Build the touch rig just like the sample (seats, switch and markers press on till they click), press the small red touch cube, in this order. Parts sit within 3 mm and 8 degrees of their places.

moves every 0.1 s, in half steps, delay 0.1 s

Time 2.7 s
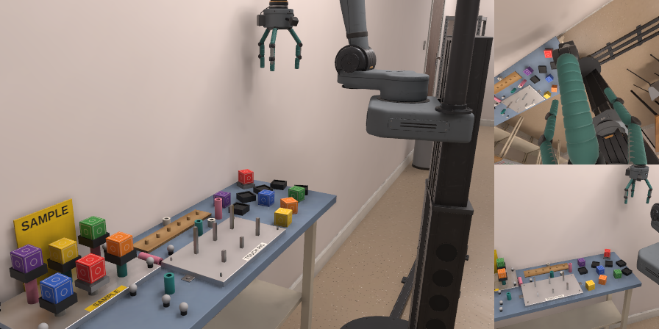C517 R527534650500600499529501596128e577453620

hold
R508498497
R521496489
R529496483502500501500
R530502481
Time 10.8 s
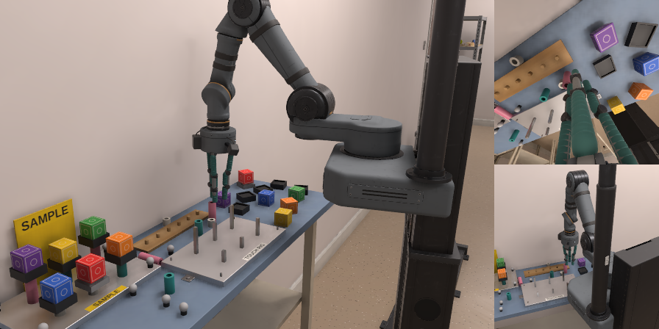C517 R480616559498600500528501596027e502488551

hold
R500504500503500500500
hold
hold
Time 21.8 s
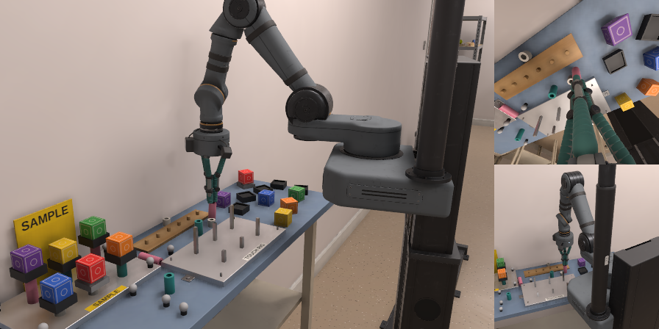C517 R476617552498600500529500596002e500488545

hold
hold
hold
hold
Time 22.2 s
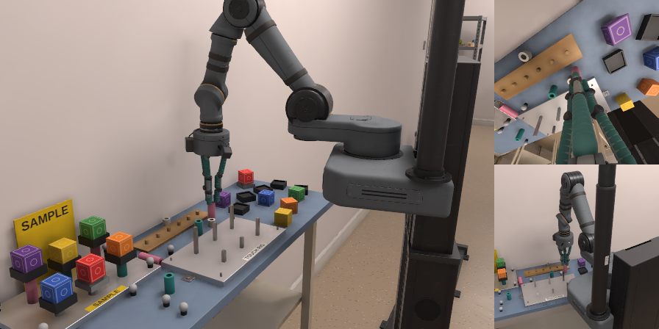C517 R476616552498600500529500596023e500488545

hold
hold
hold
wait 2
R500482500
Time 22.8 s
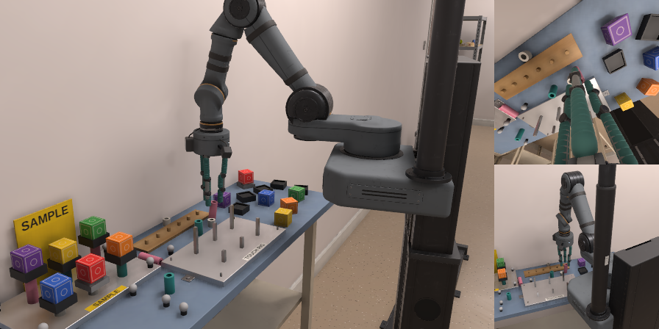C517 R476616552499600500529500596034e500488545

R500462500
R500454500
R501460498
R500476500
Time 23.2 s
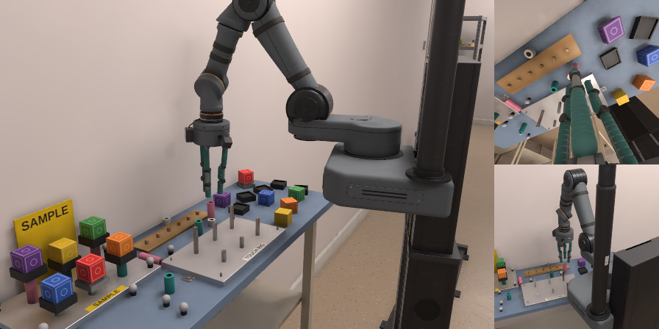C517 R476607552498600500529500596034e507483543

hold
hold
hold
R499510502498498499500
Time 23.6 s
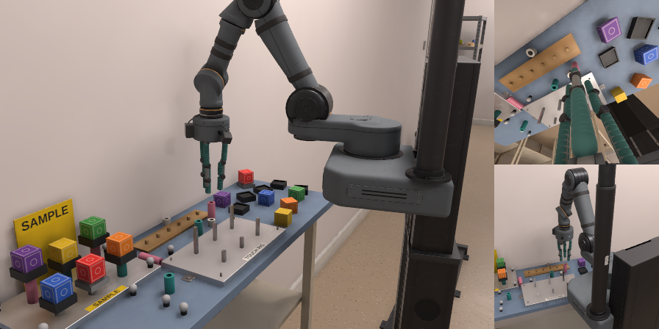C517 R476607552498600500529500596034e508483543

R497520503498498496500
R496526505
R499524502
R500516500500500500500
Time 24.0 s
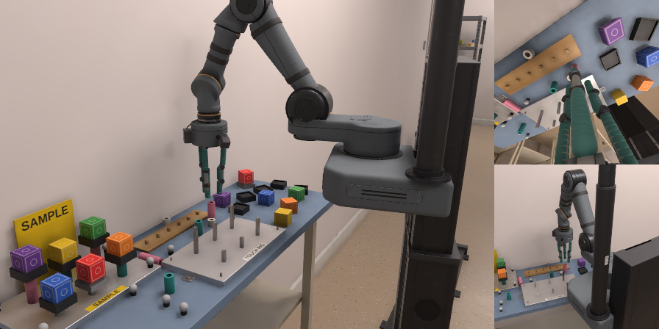C517 R476612553501600499528500596034e503486545

hold
R500502500
hold
hold
hold
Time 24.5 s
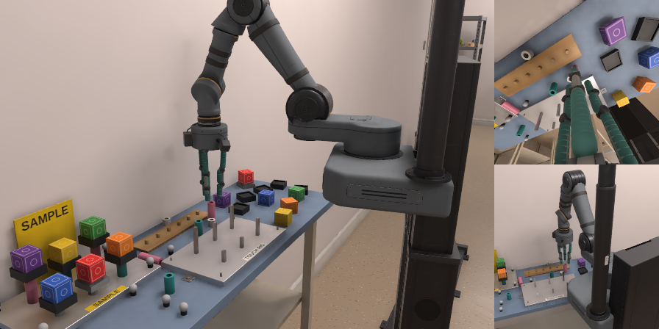C517 R476613553501600499528500596034e502487545

R500510500
R500522500
R500536500
R500540500500500500493
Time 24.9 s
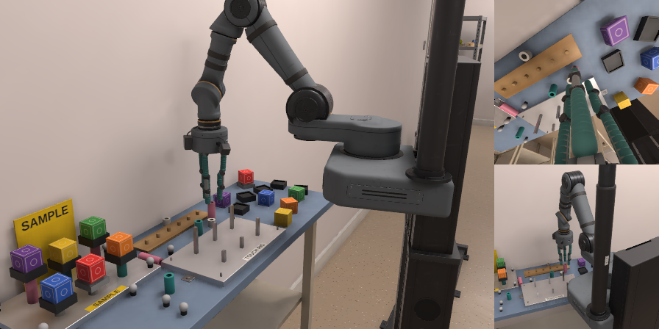C517 R476619553501600499528500596034e498489546

R501532498
R498520499
R500510500
hold
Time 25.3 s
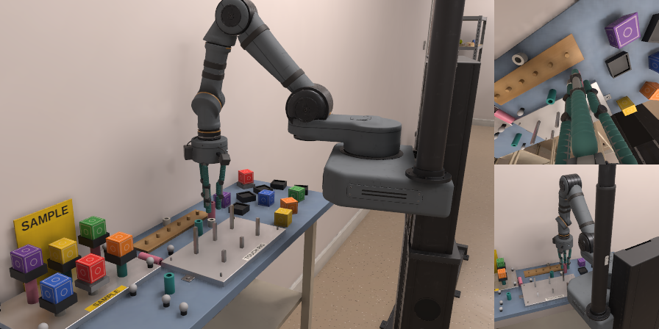C517 R476622553501600499529500596027e494493547

R500500500
R500498500499500502473
hold
R500500500500500500500
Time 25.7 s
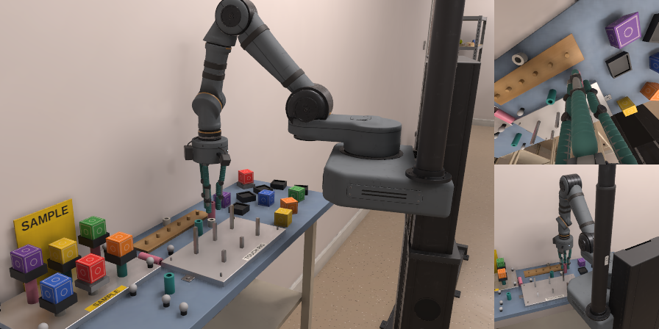C517 R476622553500600499529501596021e495493548

hold
hold
hold
hold
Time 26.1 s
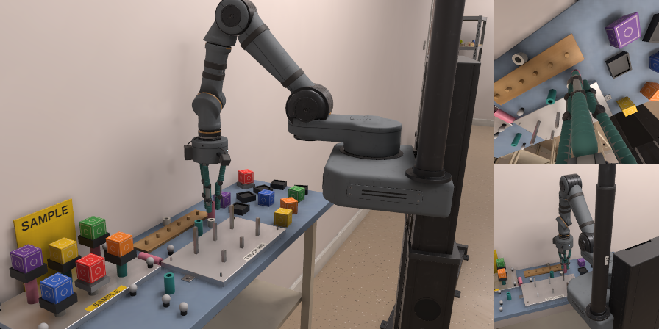C517 R476622553500600499528501596020e495493548

hold
R500484500
R500462497
R499438483500502500500
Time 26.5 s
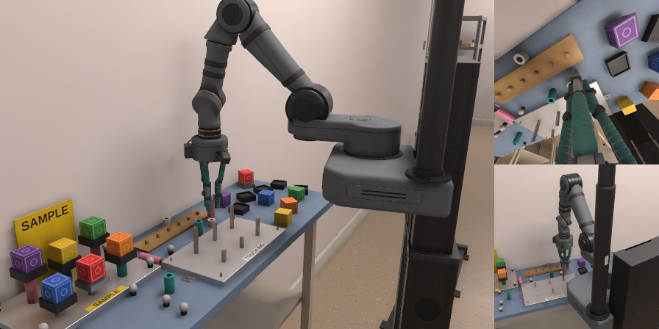C517 R476617552500600499529501596020e498490546

R497426468
R494428447501504498500
R493438430
R490452417500504497500
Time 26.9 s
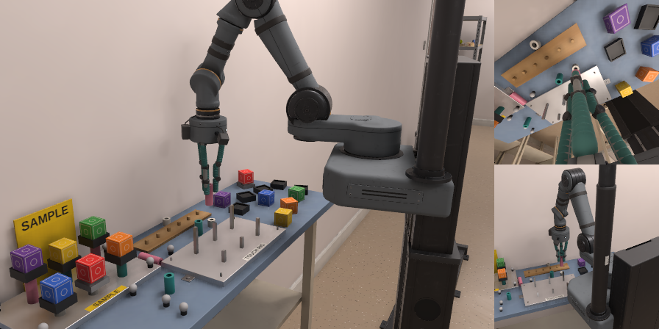C517 R475602540500600500531500595020e509481536

R489462410
R490472406500502500500
R488480404499504502500
R490488403
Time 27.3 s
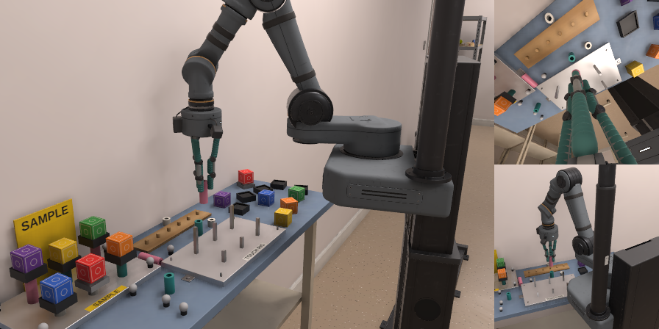C517 R473596522500600500533500594020e513479523

R490492403498504499500
R487494406
R489498413
R495510442499500502500
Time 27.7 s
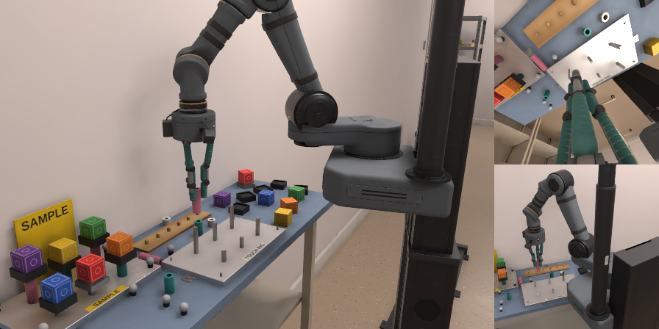C517 R471595501501600500535500594020e512480511

R498520472
R499518492
R498508499
R499502502
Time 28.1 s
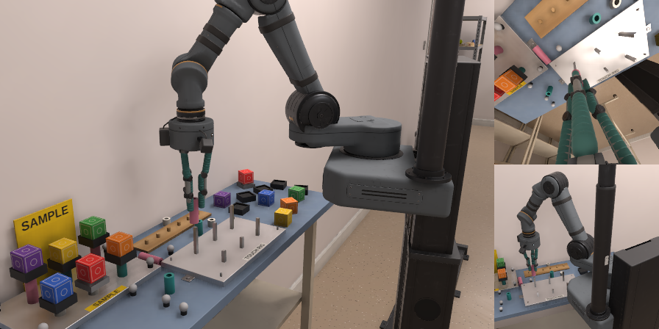C517 R471598498500600499535501594020e509481508

hold
hold
hold
R503508500
R504514501
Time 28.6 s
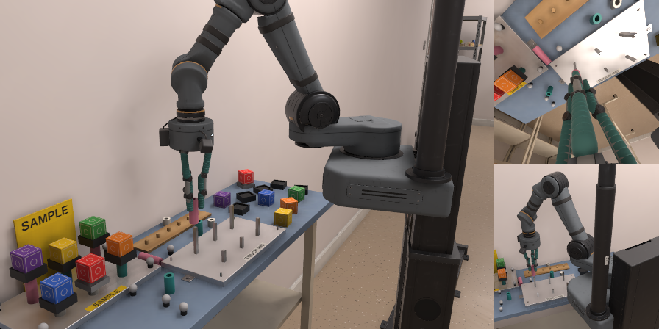C517 R470599498500600499535501594020e509482508

R503516500
R500514500
R500520500
R500530500
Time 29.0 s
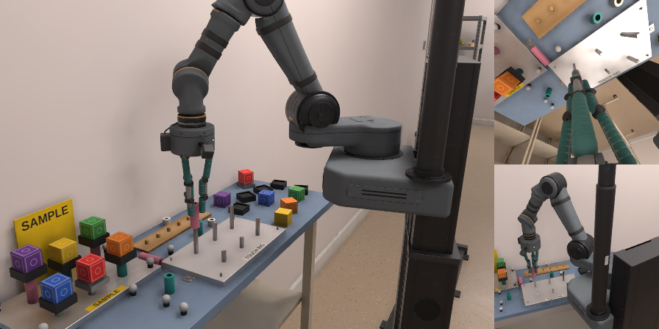C517 R471602498500600499535501594020e506483507

R500544500
R500552500
R500552500
R500546500
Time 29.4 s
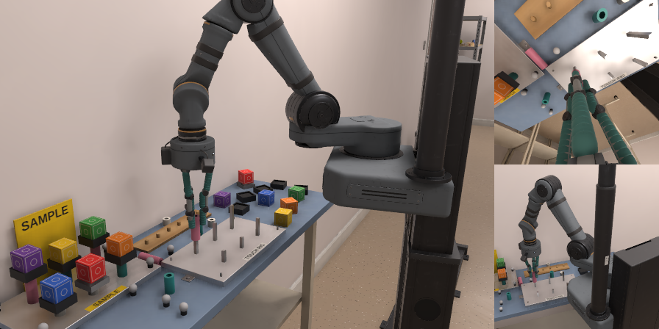C517 R471614498501600499535500594020e498488505

R500532500
R498520499
R500510500
hold
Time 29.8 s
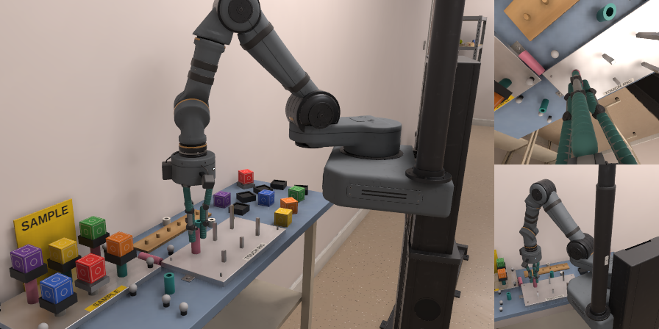C517 R471619498500600499535500594020e495491504

R500500500
hold
R500500500500500500511
hold
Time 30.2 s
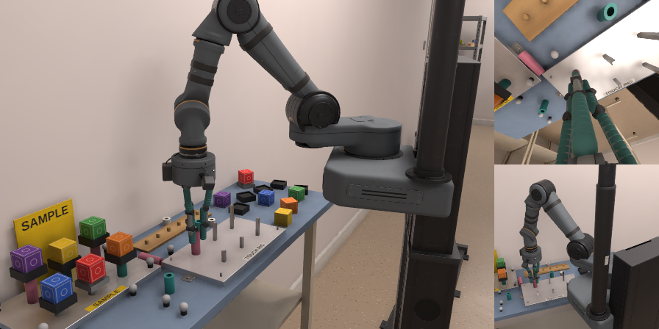C517 R471619498500600499535500594021e495491504

hold
hold
hold
hold
R500478500
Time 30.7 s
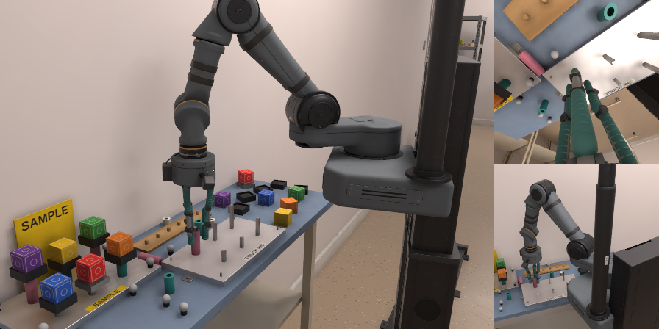C517 R471619498500600499535500594031e495491504

R498454499500500500503
R496432486
R491426468
R480450435501496498500
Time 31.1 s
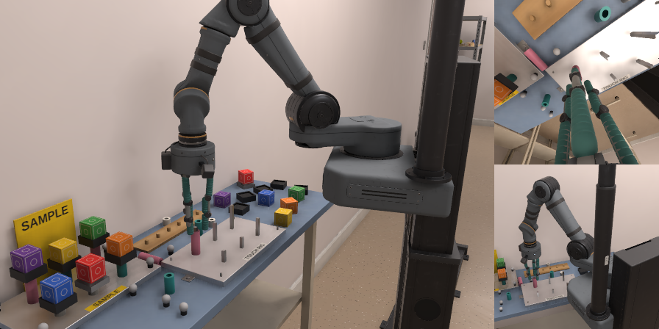C517 R470608496500600499535501594034e504484505

R471482405501494498500
R468506392501494498500
R468518394500494500500
R473536407499496502500
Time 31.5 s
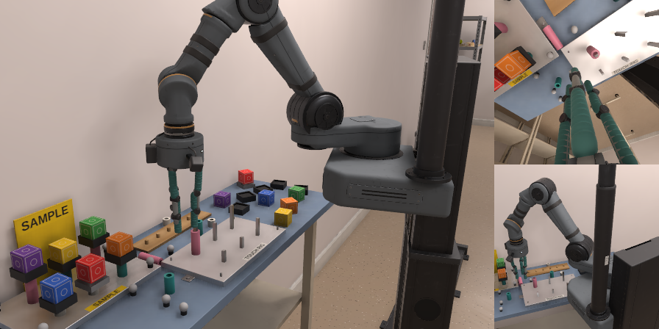C517 R465604476501600500531500595034e501489491

R477552421499496502500
R485556450
R492550479499498502500
R497530497
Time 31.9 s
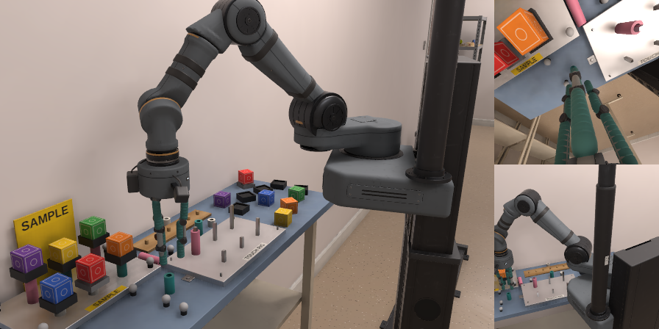C517 R461616461501600501529499596034e495499481

R500512500
hold
R500500500
hold
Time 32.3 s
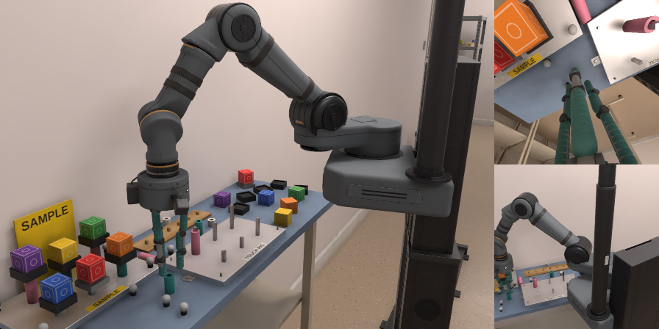C517 R461618461501600500529500596034e494499481

hold
hold
R500510500
R500522500
R500534500
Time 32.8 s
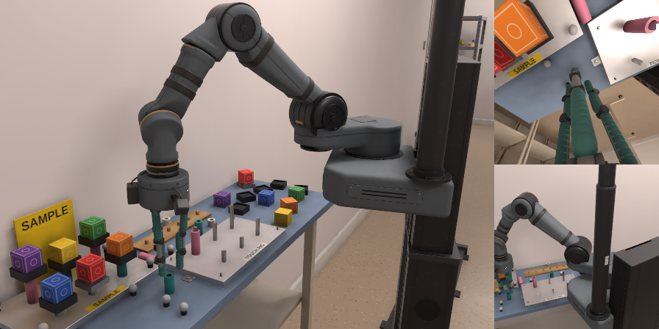C517 R461619462501600500529500596034e493501480

R500538500499500502493
R501530498
R500520500
R500510500
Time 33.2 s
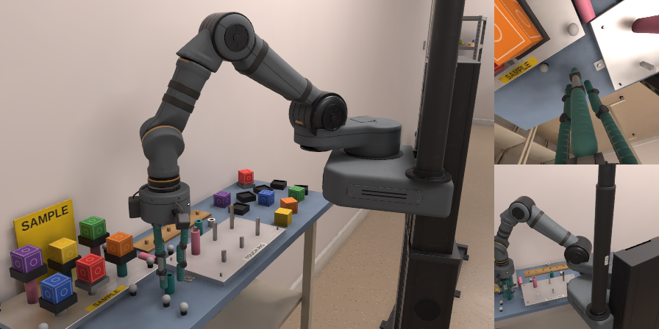C517 R461627461500600500529500596027e491505479

hold
hold
R500498500500500500473
hold
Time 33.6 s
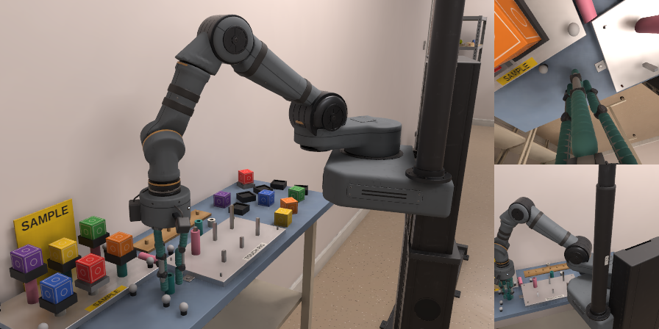C517 R461627461500600499529501596026e490505479

hold
hold
hold
hold
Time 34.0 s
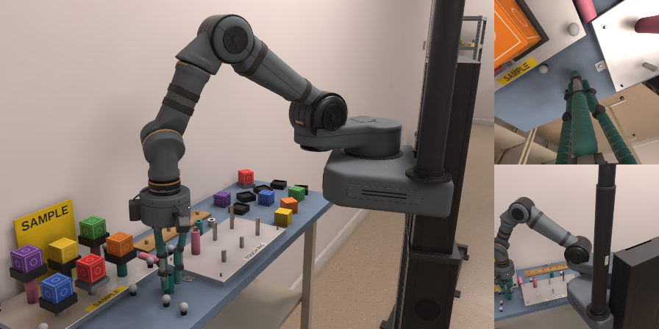C517 R461627461500600499529501596020e490505479

hold
hold
R502480501
R505456507
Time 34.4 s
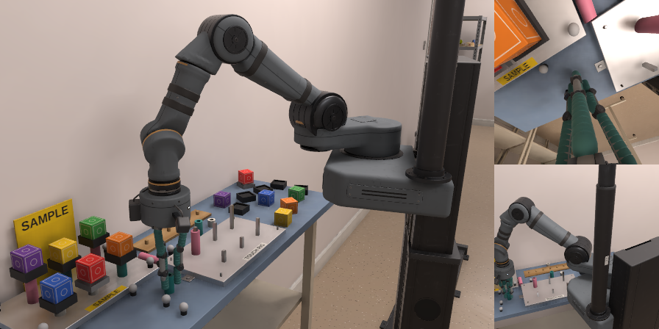C517 R461627462500600499529500596020e491504479

R517436523
R534426540
R548434558
R558450573
